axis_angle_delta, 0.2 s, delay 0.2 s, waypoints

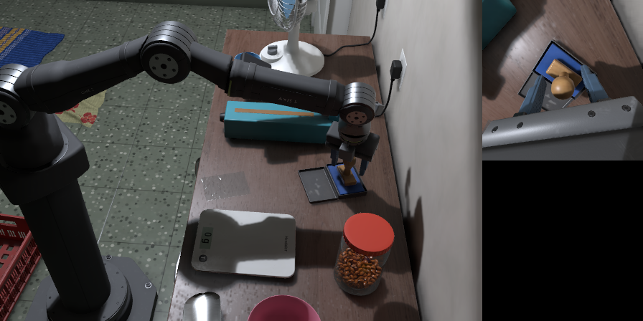R 592 555 875, -8 18 -98, 93 38 0, 60. Camera 1104 -221 1759, -55 46 -70, 64 77 0

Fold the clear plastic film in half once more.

position: 0.2 -0.6 3.0; rotation: -0.86 0.43 0.27 0.1
